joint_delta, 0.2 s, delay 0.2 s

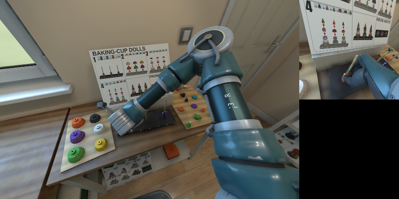R joints 115 16 -125 126 -123 77 -18, 477 18 827, 23 29 -93, 79 -62 0, 2, tips 15 33 124, 16 58 126, 7 44 67, -10 41 59, -21 41 54. Torso joints 555. Base. Head -14 43. Camera 134 -23 1282, 71 -18 -69, -25 -97 0

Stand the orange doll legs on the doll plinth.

R507530486515455448442498t500506498i501492498m500500500r500500500l500500500 B500500500
